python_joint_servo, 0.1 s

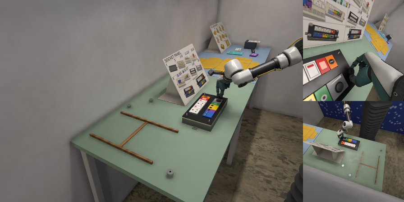R joints -22 52 86 14 -73 107, 245 -640 65, 0 0 -100, -10 -100 0, 7, tips 11 32 123, 21 63 125, 6 45 63, -10 43 56, -22 42 51. Torso joints 454. Base. Camera 667 355 599, -2 -87 -48, -100 5 -4
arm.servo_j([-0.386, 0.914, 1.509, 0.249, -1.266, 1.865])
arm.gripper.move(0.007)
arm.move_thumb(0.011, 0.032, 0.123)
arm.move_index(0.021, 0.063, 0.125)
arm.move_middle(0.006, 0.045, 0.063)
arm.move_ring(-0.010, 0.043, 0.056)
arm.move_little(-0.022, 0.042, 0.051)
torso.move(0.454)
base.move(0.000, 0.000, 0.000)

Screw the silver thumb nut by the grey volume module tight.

arm.servo_j([-0.340, 0.888, 1.493, 0.244, -1.326, 1.885])
arm.gripper.move(0.000)
arm.move_thumb(0.025, 0.060, 0.112)
arm.move_index(0.021, 0.036, 0.113)
arm.move_ring(-0.011, 0.042, 0.056)
